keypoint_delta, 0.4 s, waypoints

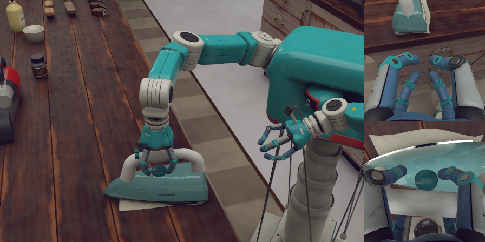R -60 714 841, -1 100 -3, 79 -1 -61, 65, tips 0 -43 123, 36 0 123, 0 36 123, -36 0 123. L 236 723 919, -87 49 -7, -41 -61 68, 25, tips 0 19 123, 20 0 123, 0 -19 123, -19 0 123. Camera 819, 0 57 82, 100 0 0

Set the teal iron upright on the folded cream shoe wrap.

R500494500497499503504499498t500501500i505500500m500505500r496500500 L500500499498496504501502498t500500500i500500500m500500500r500500500
